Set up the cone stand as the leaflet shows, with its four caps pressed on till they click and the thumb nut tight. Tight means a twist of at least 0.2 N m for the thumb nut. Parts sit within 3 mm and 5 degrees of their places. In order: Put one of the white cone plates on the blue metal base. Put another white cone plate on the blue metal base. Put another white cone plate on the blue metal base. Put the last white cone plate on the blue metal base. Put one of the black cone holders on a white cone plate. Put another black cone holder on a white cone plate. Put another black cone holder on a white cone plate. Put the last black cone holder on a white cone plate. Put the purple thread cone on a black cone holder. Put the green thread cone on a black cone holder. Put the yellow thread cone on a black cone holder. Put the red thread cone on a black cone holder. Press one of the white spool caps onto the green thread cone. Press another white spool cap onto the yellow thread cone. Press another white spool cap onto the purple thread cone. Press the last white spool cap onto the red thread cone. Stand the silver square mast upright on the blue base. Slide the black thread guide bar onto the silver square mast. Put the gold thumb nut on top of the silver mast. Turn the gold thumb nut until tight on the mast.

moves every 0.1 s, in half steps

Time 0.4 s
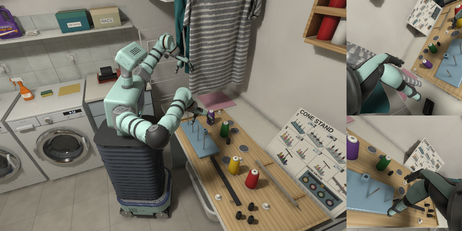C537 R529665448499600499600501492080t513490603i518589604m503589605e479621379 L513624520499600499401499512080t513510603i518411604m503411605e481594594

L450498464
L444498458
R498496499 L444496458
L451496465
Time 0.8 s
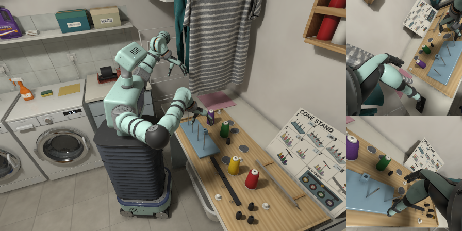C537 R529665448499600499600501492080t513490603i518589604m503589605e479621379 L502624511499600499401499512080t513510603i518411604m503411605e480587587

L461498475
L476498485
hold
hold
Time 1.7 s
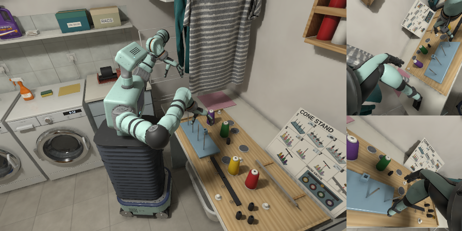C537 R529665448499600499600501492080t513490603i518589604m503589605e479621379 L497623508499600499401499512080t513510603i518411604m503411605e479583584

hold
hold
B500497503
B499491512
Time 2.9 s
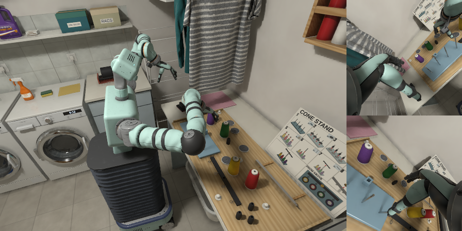C537 R538665450499600499596501527080t513490603i518589604m503589605e512621369 L487623496499600499403499477080t513510603i518411604m503411605e447583563

B498442575
B498443573
B498446569
B498451563
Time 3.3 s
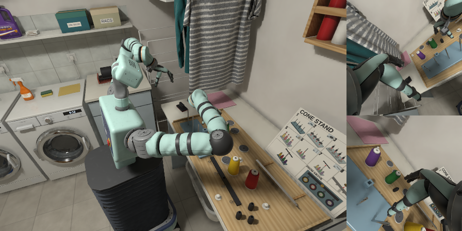C537 R543665453500600499588501547080t513490603i518589604m503589605e536621368 L484623486499600499410499456080t513510603i518411604m503411605e429583543

B498457555
B498464546
B498473536
B499482525
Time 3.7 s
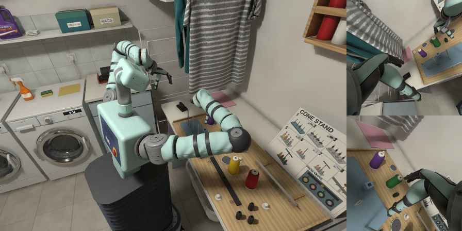C537 R546665455500600499582501558080t513490603i518589604m503589605e551621371 L483623481499600499416499446080t513510603i518411604m503411605e420583528

B499490512
hold
hold
hold
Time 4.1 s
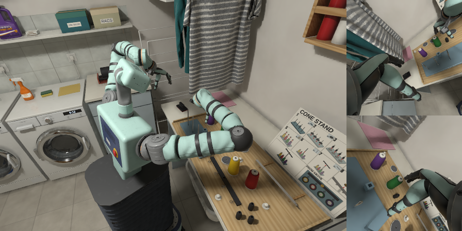C537 R546665456500600499580501560080t513490603i518589604m503589605e553621371 L482623480500600498417499444080t513510603i518411604m503411605e419583526

hold
hold
hold
R496498499500502503500
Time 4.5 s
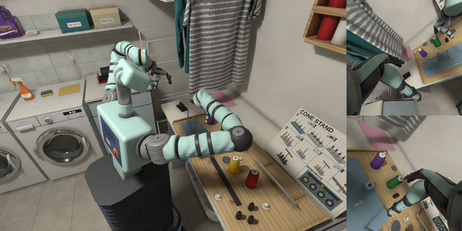C537 R546665456499600499580501559080t513490603i518589604m503589605e553621371 L482623480500600499417499444080t513510603i518411604m503411605e419583526

R489500502503504507500
R480502503507506515500e500502497
R470506503508510523500e499496494
R463506503509514531500e500500497
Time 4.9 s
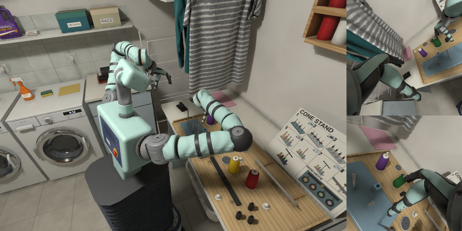C537 R540666457486599505583509554080t513490603i518589604m503589605e553621371 L482623480500600499417499444080t513510603i518411604m503411605e419583526

R455506505513518541500e498500496
R445504505514526549500e499500492
R437500506512532558500e498500496
R431494510511538567500e499502494
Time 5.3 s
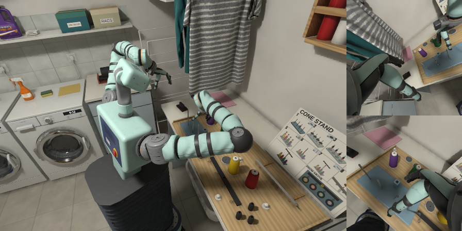C537 R527666460451585521584539538080t513490603i518589604m503590605e553621369 L482623480500600499417499444080t513510603i518411604m503411605e419583526

R427486512510546576500e498498489
R427476512505554585500e497498490
R429464513500560593500e497496488
R435454515492568600500e498498486
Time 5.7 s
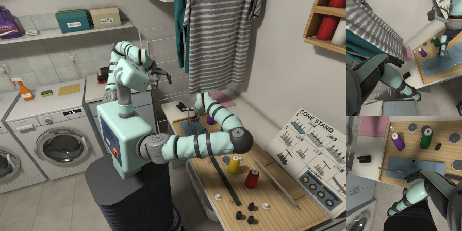C537 R511658465425540552551586508080t513490603i518589604m503590605e552620367 L482623480500600498417499444080t513510603i518411604m503411605e419583526

R446446520485574610500e498504489
R461438524478578617500e498502486
R477434525468580624500e497498488
R493436524461580630500e496498485
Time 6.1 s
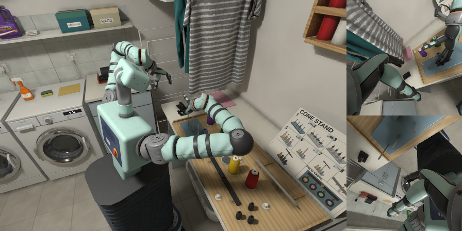C537 R508643472455496589460590484080t513490603i518589604m503590605e551619364 L482623480500600498417499444080t513510603i518411604m503411605e419583526

R510440524455580635500e496500485
R526444526453578638500
R543448526458576637500
R561450521467576632500
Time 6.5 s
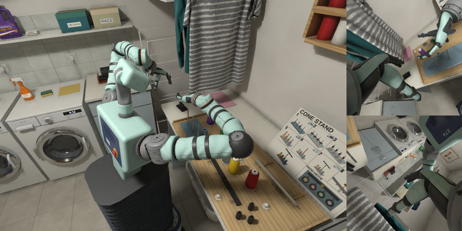C537 R518634477514514598401506513080t513490603i518589604m503590605e550618361 L482623480500600499417499444080t513510603i518411604m503411605e419583526

R573456515473576623500
R583462505481576612500
R587470491485576600500e492498480
R588482477486576588500e492500480
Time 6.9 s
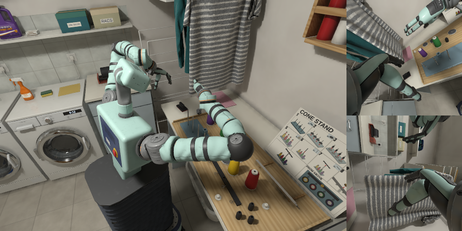C537 R534630476537547580440447560080t513490603i518589604m503590605e548616356 L482623480500600499417499444080t513510603i518411604m503411605e419583526

R578498463485574580500e492500480
R566512449483570572500e491498479
R550520440479566564500e491494479
R533526433476560557500e490494486
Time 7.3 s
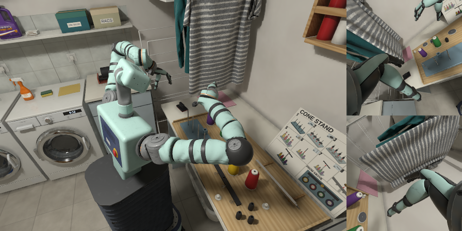C537 R549634462534581547520445581080t513490603i518589604m503590605e546616352 L482623480500600499417499444080t513510603i518411604m503411605e419583526

R518528430476554551500e490494486
R507528429474550543500e493494490
R496526430473544537500e494494488
R491520434475536531500e494496491
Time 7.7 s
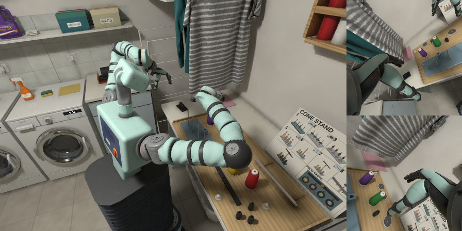C537 R549640448519595524559469575080t513490603i518589604m503590605e544615348 L482623480500600499417499444080t513510603i518411604m503411605e419583526

R487516439477530525500e493496495
R485512445478524521500e495496494
R485506455480520518500e498498499
R487504463483516513500e500500500
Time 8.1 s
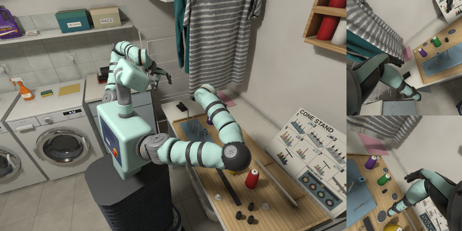C537 R546644435504600505577494563080t513490603i518589604m503590605e542614345 L482623480500600499417499444080t513510603i518411604m503411605e419583526

R488502472487510508500
R491500479491506506500
R494498488495504504500
hold
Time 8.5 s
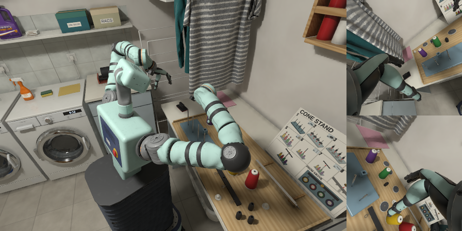C537 R544644431500600500580500560080t513490603i518589604m503590605e541614344 L482623480500600499417499444080t513510603i518411604m503411605e419583526

hold
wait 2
R496494499
R494494498
hold
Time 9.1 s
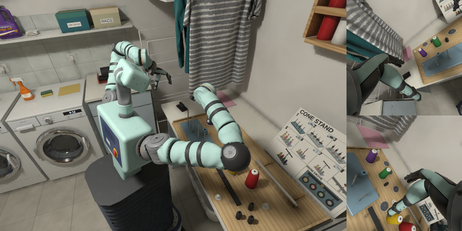C537 R544644431500600500580500560080t513490603i518589604m503590605e541613345 L482623480500600499417499444080t513510603i518411604m503411605e419583526

hold
R497496500
hold
Rm500499500
Ri498500500m500487500
Ri497500500m500460488
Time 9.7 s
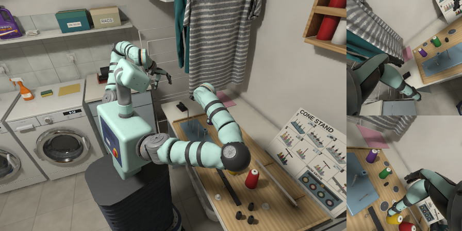C537 R544644431500600500580500560080t513490603i517589604m503581605e541613345 L482623480500600499417499444080t513510603i518411604m503411605e419583526

Ri496500500m501453471
Ri497500500m502464460
Rm502484469
Ri499500500
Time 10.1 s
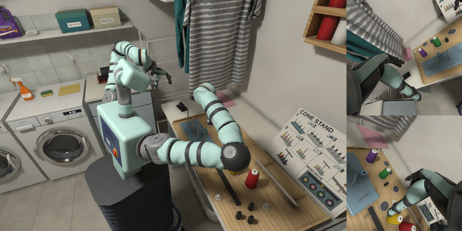C537 R544644431500600500580500560061t513490603i513589604m505538568e541613345 L482623480500600499417499444080t513510603i518411604m503411605e419583526

Rm500499495
hold
R507504507499498502500t500505501i500495501m500500499 L495502511
R521514522500496503500t500509500i500490498 L493510534500498500500
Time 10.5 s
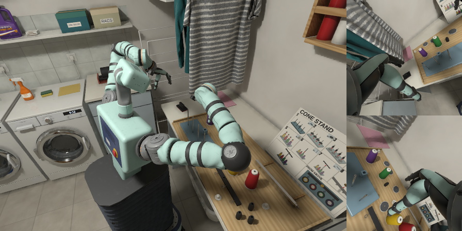C537 R545645432499600499579501561056t513492604i513585605m505537563e542614345 L482624482500600499417499444080t513510603i518411604m503411605e418584526

R536526538504492505500t500511500i499490500 L490516559500496500500
R552538554507486507500t500519502i500483502m500500498 L486522581500494500500
R563544563510482510500t500501498i500500498m499500500 L483526596500490500500
R567544565511480513500t500504500i500496499m499500500 L480530604500490500500
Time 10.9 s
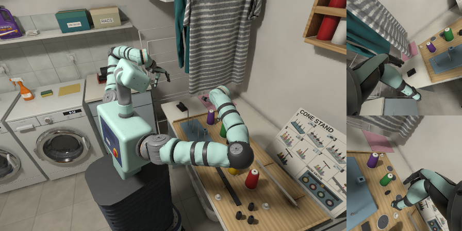C537 R558654444491600504572504569038t513505604i513573604m505537562e547620351 L479630501500600498421499439080t513510603i518411604m503411605e409593535

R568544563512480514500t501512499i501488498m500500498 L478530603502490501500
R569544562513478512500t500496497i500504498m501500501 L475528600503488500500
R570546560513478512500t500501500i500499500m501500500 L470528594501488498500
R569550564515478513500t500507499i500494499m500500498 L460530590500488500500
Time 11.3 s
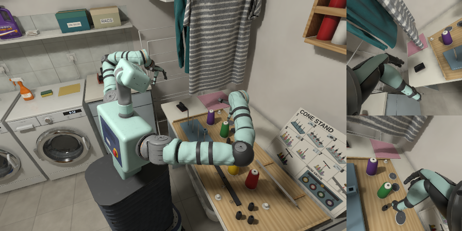C537 R573664458478597510559505581035t513506603i513572603m505536562e554632362 L474637523500600498426499433080t513510603i518411604m503411605e393606540

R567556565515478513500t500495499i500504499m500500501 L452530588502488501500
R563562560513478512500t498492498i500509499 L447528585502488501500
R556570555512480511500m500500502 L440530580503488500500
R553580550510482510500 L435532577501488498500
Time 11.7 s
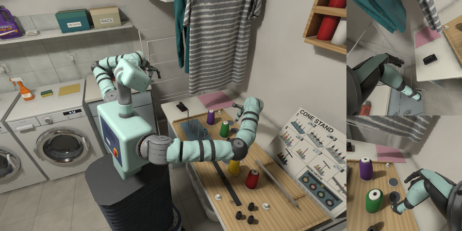C537 R587679471466593513544503590043t511501602i513577602m505536562e556645380 L461645543500600498432499426080t513510603i518411604m503411605e375614536

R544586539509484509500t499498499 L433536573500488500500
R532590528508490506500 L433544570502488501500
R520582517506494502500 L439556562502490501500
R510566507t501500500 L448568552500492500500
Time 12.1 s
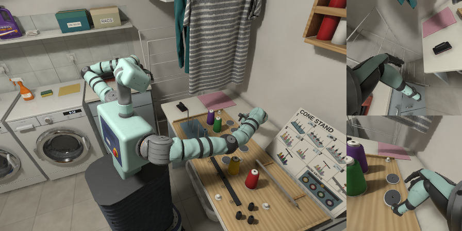C537 R593698477460591515536501593044t511500601i513578602m505536562e553656398 L448657558500600498438498421080t513510603i518411604m503410605e361618527

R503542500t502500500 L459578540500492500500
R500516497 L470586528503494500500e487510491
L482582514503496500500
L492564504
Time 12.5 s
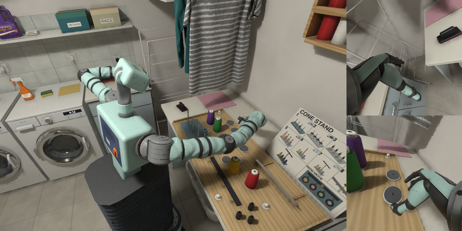C537 R594702477461591515537501593044t513500601i513578602m505536562e552658401 L442673564500600499441499419080t513510603i518411604m503410605e356620523

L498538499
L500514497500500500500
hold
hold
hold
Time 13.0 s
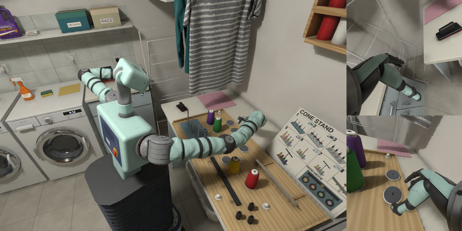C537 R594702477461591515537501593044t513500601i513578602m505536562e552658401 L442679564500600499442499419080t513510603i518411604m503410605e357619523

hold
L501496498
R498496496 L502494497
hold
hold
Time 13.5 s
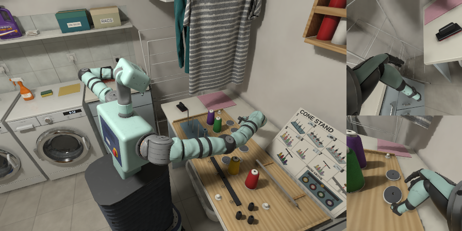C537 R594702477461591515537501593044t513500601i513578602m505536562e552658400 L442679564500600499442499419080t513510603i518411604m503410605e357619524

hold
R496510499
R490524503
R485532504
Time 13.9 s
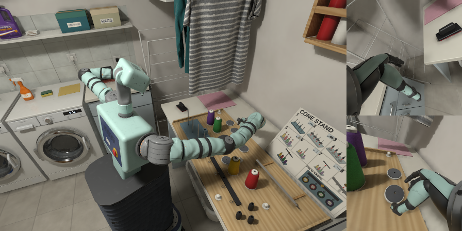C537 R593706478461591515537501593044t513500601i513578602m505536562e551660401 L442679564500600499442499419080t513510603i518411604m503410605e357619524

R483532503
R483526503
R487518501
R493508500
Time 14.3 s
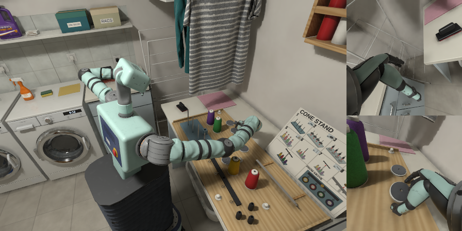C537 R590711479461591515537501593044t513500601i513578602m505536562e550664400 L442679564500600499442499419080t513510603i518411604m503410605e357619524

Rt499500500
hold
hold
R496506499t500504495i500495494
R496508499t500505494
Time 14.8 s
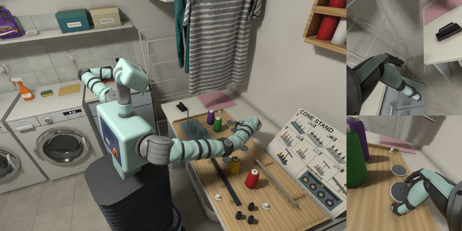C537 R590711479461591514537501593044t513500600i513577601m505536562e550664401 L442679564500600499442499419080t513510603i518411604m503410605e357619524

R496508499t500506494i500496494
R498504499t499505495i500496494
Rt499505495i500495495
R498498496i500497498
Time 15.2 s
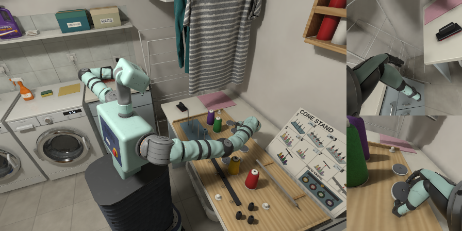C537 R590713479461591515537501593034t513507593i513571593m505536562e550665401 L442679564500600499442499419080t513510603i518411604m503410605e357619524

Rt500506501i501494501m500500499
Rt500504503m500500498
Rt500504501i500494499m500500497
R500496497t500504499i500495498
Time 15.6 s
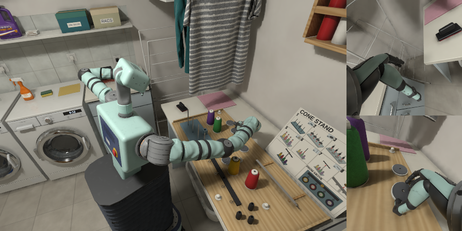C537 R589712479461591515537500593032t513509594i513570594m505537561e550665400 L442679564500600499442499419080t513510603i518411604m503410605e357619524

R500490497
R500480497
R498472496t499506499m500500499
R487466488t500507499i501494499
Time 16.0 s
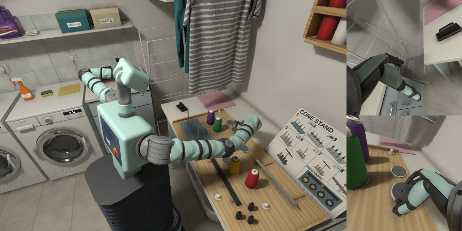C537 R590710479461591515537501593032t513508593i513569593m505536559e551663399 L442679564500600499442499419080t513510603i518411604m503410605e357619524

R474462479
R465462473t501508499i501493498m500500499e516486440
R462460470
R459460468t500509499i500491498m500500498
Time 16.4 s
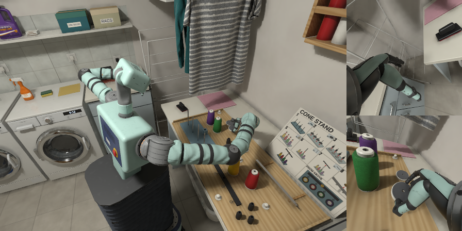C537 R583701474462591515537500593032t513508593i513569592m505537558e554660385 L442679564500600499442499419080t513510603i518411604m503410605e357620524

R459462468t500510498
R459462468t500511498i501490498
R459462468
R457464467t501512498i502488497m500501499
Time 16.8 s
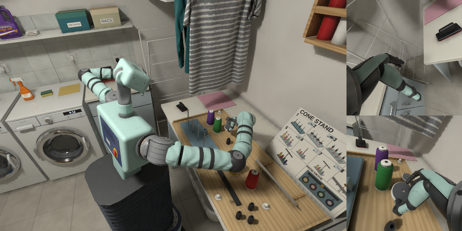C537 R574694468462591515537500593032t513509593i513569592m505537557e555656373 L442679564500600499442499419080t513510603i518411604m503410605e357620524

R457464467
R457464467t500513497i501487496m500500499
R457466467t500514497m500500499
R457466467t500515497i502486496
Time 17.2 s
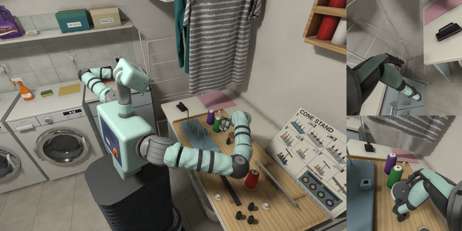C537 R564687461462591515537500593032t514509592i513569592m505537555e554651363 L442679564500600499442499419080t513510603i518411604m503410605e357620524

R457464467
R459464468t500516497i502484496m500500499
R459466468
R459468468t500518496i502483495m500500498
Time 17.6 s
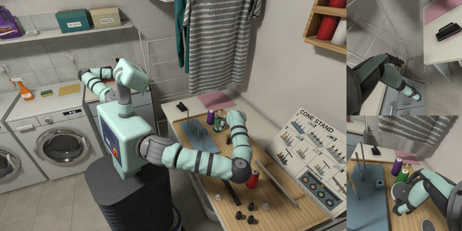C537 R556680455462591515537500593032t514509593i513569592m505537555e552645354 L442679564500600499442499419080t513510603i518411604m503410605e357620524

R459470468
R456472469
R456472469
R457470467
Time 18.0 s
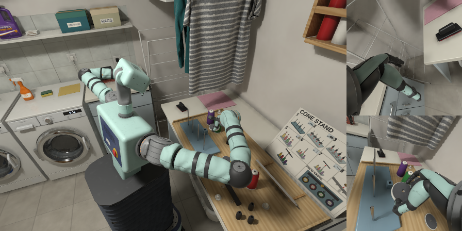C537 R546674447462591515537500593032t514509593i513569592m505537553e548639346 L442679564500600499442499419080t513510603i518411604m503410605e357620524

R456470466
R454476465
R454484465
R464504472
